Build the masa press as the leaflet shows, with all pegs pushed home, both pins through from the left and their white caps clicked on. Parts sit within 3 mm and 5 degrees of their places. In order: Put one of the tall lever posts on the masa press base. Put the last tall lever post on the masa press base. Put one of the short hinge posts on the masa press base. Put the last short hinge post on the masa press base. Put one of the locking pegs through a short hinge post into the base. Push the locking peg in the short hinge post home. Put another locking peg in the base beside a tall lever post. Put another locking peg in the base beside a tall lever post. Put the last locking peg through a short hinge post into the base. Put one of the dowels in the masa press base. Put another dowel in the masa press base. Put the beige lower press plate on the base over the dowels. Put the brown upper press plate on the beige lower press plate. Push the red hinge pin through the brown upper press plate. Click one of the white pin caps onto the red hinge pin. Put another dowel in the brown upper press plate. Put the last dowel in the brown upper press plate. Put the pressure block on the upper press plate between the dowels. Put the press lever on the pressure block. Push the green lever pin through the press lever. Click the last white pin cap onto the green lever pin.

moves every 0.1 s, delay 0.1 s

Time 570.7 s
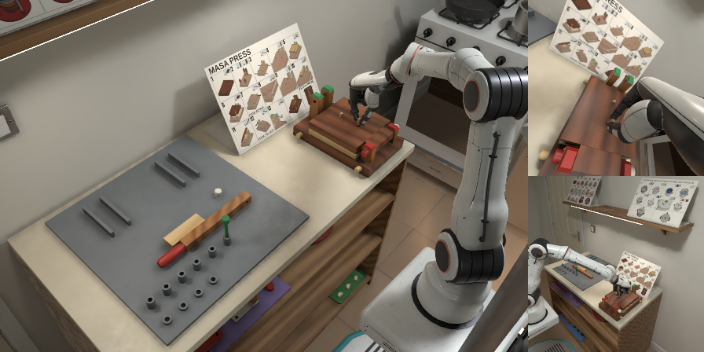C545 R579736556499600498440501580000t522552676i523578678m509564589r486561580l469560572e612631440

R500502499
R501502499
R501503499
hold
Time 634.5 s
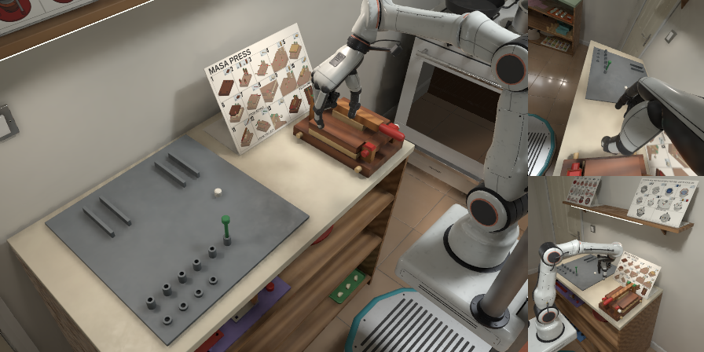C545 R550707516511599487408505461045t521521677i522613678m509562606r486557594l470556584e633627462

R464496462495508499500t500509500i500488500
R463496462494508499500t500509500i500488500
R462499464494508500500t500510500i500488500
R462502468494508500500t500510500i500495500
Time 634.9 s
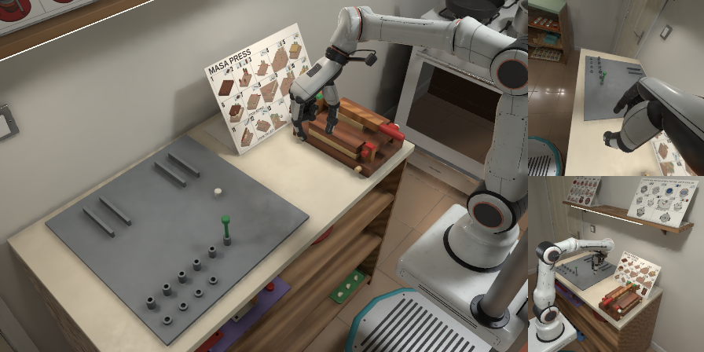C545 R534706499513597477404506472026t521532677i522598678m509562606r486557594l470556584e631627460

R460506471493507501500t500504500i499495500
R457510472493506502500t500504500
R457512473493506502500t500502499i500495499m500500499
R457511474493506502500t501510498i502489498m500500496r500500497l500500497
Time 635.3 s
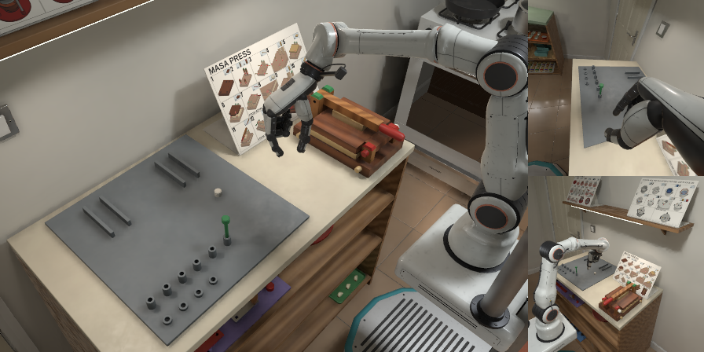C545 R515710486511594467402505480017t521539677i521593678m509562605r486557594l470556584e622629462

R458511475493507503500t500501500i500498500m500500501r500500501l500500501
R458511476493507503500t500504499i500497499m500500499r500500499l500500499
R457511477493507502500t500496501i499506501m500500502r500500502l500500502
R455511477493506502500
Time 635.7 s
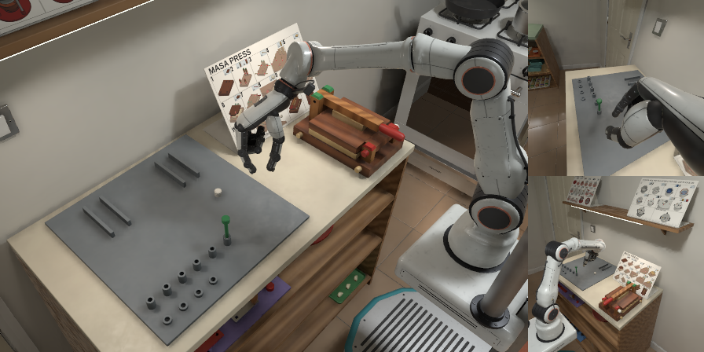C545 R496715475508589456401503488011t522543676i522589677m509562604r486557593l470556584e611634465

R458512477494506502500r500500501
R463515476494507502500
R473521475494507502500
R485524477494505503500t499500500
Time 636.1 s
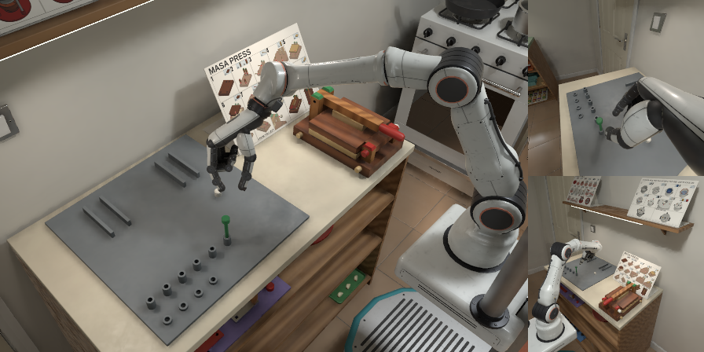C545 R480722463504585448400502496016t522540677i522593678m509562605r486557594l469556585e601639465

R494523482495504502500
R500517489497504502500
R503509494
hold
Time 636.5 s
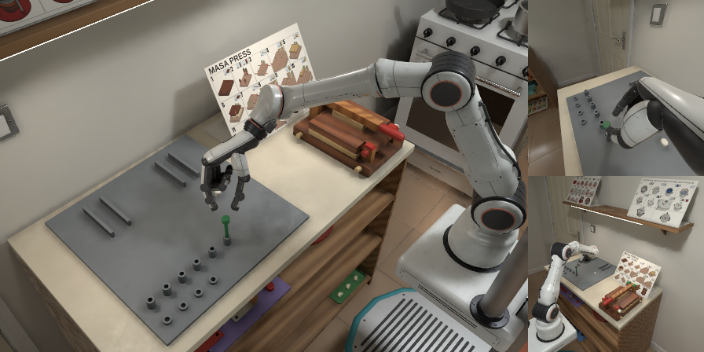C545 R478730457500582443400500500016t521540677i522593678m509562605r486557594l469556585e599640464

hold
R501499501500500500500
hold
R501500500
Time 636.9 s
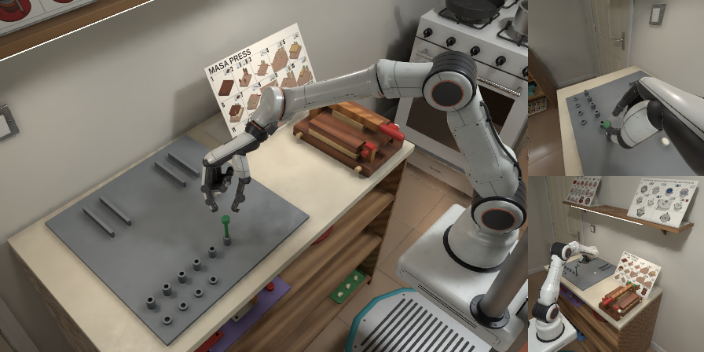C545 R478730457500582443400500500016t521540677i522593678m509562605r486557594l469556585e599640464

R502500499
R502502498
R502504497
R502506496
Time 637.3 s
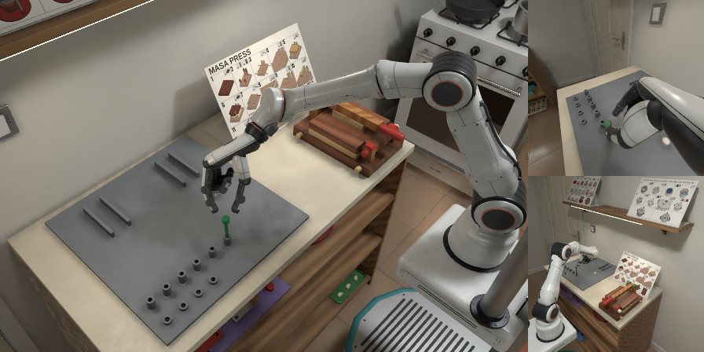C545 R478731457500582443400500500016t521540677i522593678m509562605r486557594l469556585e599640464

R502507495
R502507494
R502507494
R501506495
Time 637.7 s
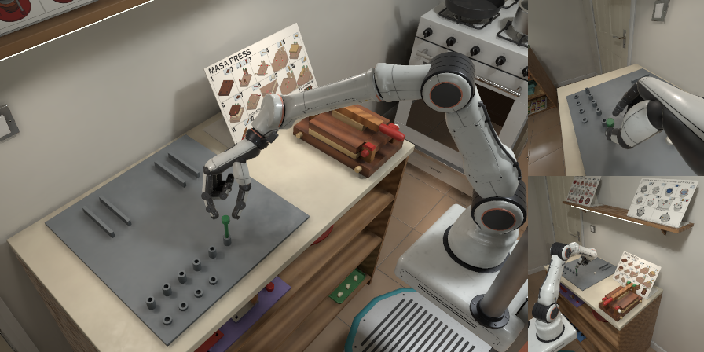C545 R478735454500582443400500500016t521540677i522593678m509562605r486557594l469556585e598640464

R501505496
R501503497
hold
hold
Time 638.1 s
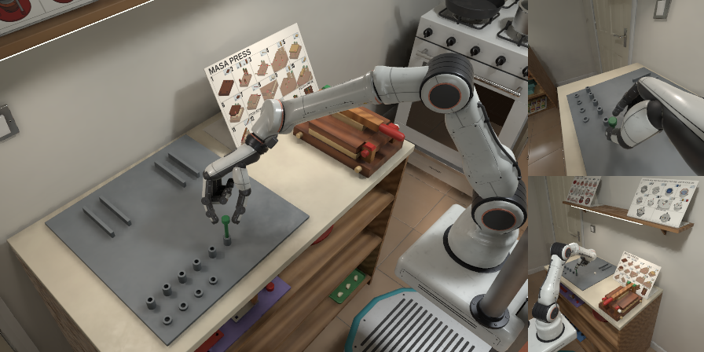C545 R478736453500582443400500500016t521540677i522593678m509562605r486557594l469556585e598641463

hold
hold
hold
R502498501
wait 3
Rt500505500i500495500
hold
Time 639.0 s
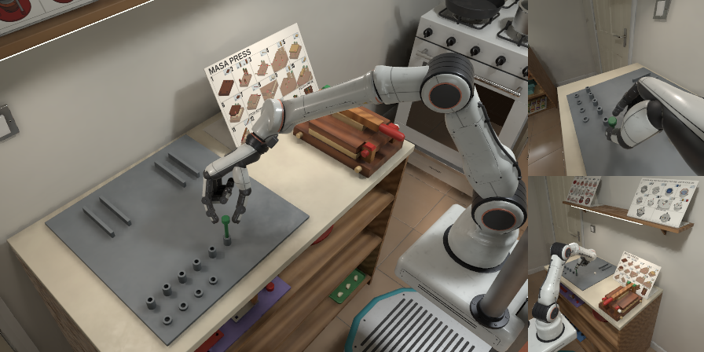C545 R478736453500582443400500500016t521540677i522593678m509562605r486557594l469556585e598640463

Rt500505500i500494500
Rt500504500i500494500
Rt500504500i500494500
Rt500501500i500498500
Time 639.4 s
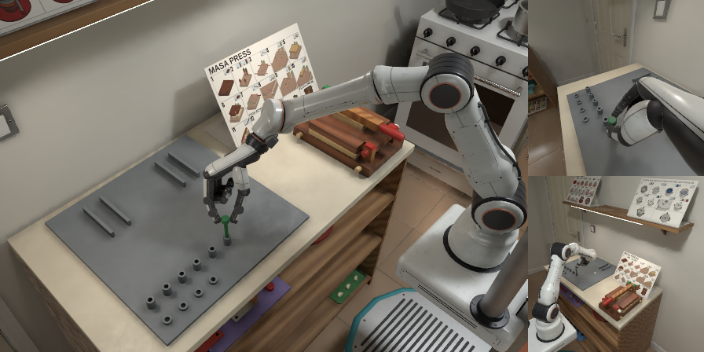C545 R478736453500582443400500500007t521545677i522586679m509562605r486557594l469556585e598640463

Rt501509497i502491497m500500498r500500498l501500498
Rt502517495i503484494m500499495r500500496l501501496
Rt502523493i503479492r500500496
Rt502522493m500500495r500500496l501501496
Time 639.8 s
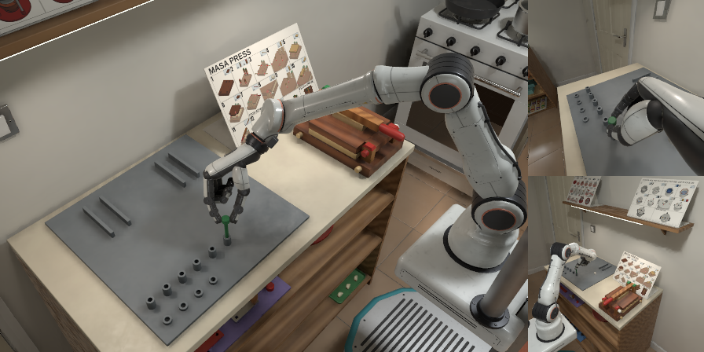C545 R478736453500582443400500500005t521546676i523584678m509561602r486557591l470556582e598640463

Rt502523492i503479492m500500495r500500496l501501497
Ri504479492r500501496l501501497
Rt502522493m500500496r500501496l500501497
Rm500500496r500501496l500500497
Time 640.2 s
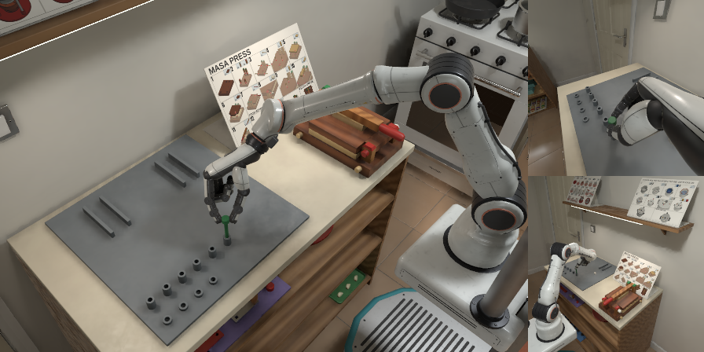C545 R478736453500582443400500500004t521547676i523584678m509561597r486558586l470558578e598640463

Rm500500496r500501496l500500497
Rm500500496r500501496l500501497
hold
Rm500502498r499502498l500501498
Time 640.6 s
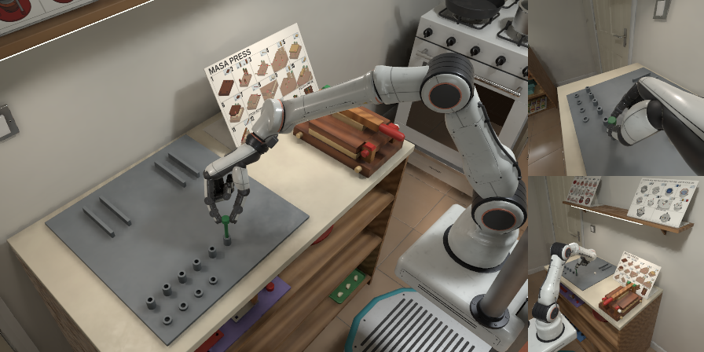C545 R478736453500582443400500500004t521547676i523584678m509562591r486559581l470558574e598640463

hold
R501498500
R501496500
R502493499
R502491499
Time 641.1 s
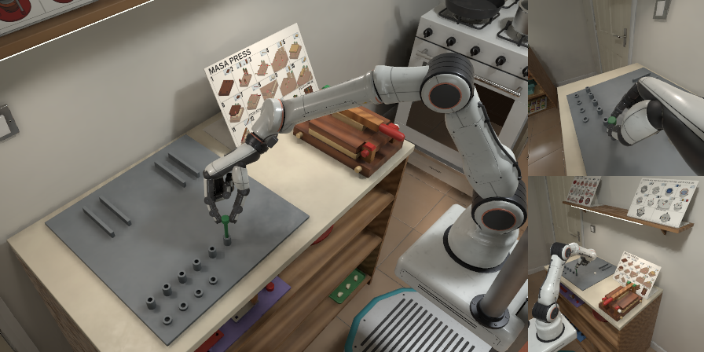C545 R478735453500582443400500500005t521547676i523584678m509563590r486560580l469559572e599640463

R502489500
R502486500
R502484500
R501483500500499500500t503522493m500501499r500501499
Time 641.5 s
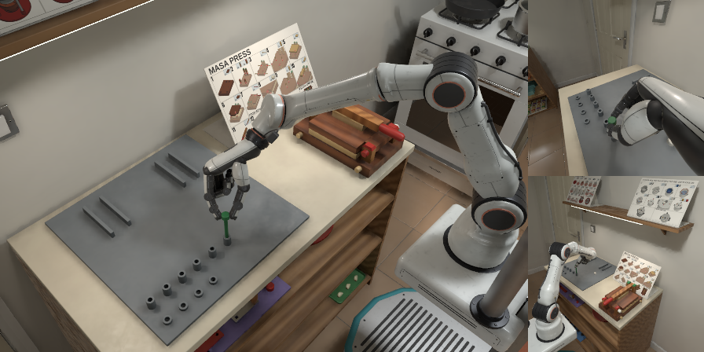C545 R478731453500582443400500501005t521547676i523584678m509563590r486560580l469559572e601639462

R502481502501500499500
R504478505503501499500
R509478508506503498500
R512483512509504497500
